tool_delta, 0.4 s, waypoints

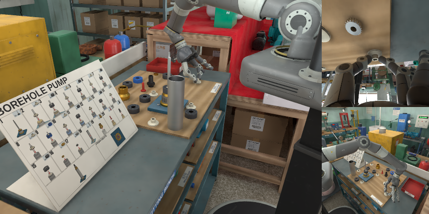R 190 505 1304, 45 84 -31, 63 -5 77, 17, tips 0 -21 175, 30 118 162, 0 19 178, -30 114 166. Base. Camera 546, 0 47 88, 100 0 0

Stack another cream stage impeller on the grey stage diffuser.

R497500495501500501484t500506498i500487509m500492497r500498501 B500500500
